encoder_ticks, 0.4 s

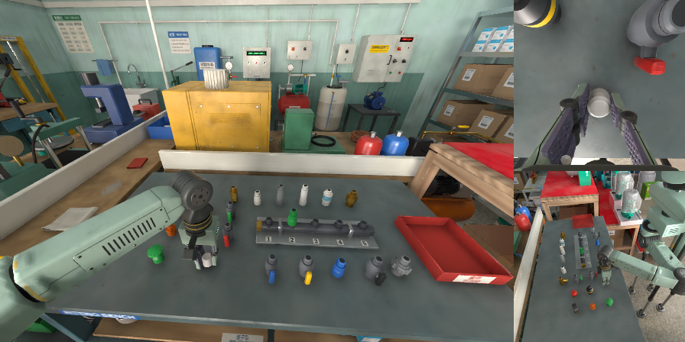R joints -90 99 79 130 76 93 141, 553 146 25, -1 0 -100, -4 -100 0, 27. Torso joints 615. Base. Camera 245 2 516, 84 1 -54, 2 -100 0
1023,3173,2947,3525,2913,3106,3658,27,615,0,0,2048

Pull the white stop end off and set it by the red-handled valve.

1023,3169,2953,3527,2920,3103,3656,16,615,0,0,2048
